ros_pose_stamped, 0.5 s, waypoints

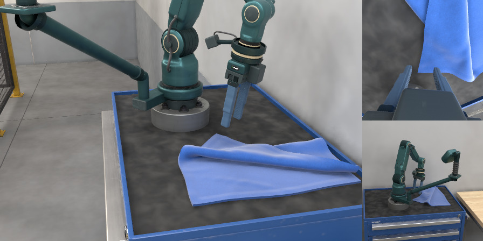R 166 -42 62, -18 1 -98, -5 -100 -1, 44. Camera 505 -760 391, -51 77 -39, 83 55 0
pose: {position: {x: 0.1658, y: -0.0416, z: 0.0619}, orientation: {x: -0.996, y: 0.023, z: 0.089, w: 0.005}}
gripper: {position: 0.0439}

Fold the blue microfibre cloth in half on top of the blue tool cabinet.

pose: {position: {x: 0.1393, y: -0.0380, z: 0.0441}, orientation: {x: -0.993, y: 0.054, z: 0.102, w: 0.004}}
